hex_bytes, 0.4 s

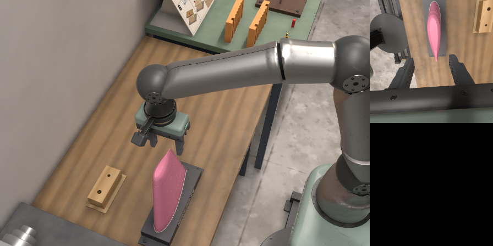R -56 867 558, 5 100 0, -92 4 38, 57. Base. Camera 1985, -1 81 58, 100 2 0

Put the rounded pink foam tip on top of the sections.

48C7517A18008008007BA800800800
